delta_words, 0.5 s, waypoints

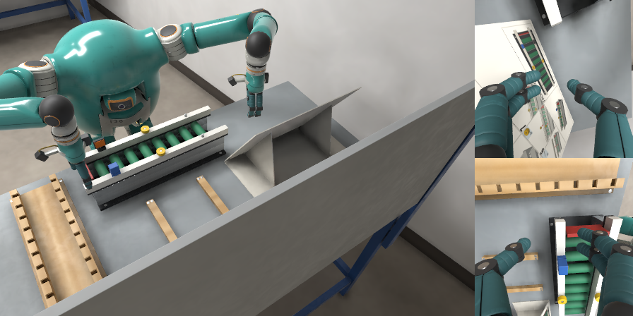R -381 805 635, -2 100 3, -56 -4 83, 64, tips 0 -41 145, 12 40 146, -12 40 147. L 87 800 930, 0 100 0, -17 0 99, 36, tips 0 27 146, 12 -26 146, -12 -26 146. Base. Camera 984, 4 75 66, 100 -5 0

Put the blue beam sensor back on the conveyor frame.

R left 62 up 4 near 60 tipnear 2 tipright 1 open 1t500499500i500501500m500501500 L right 0 open 1t500500500i500500500m500499500 B500500500
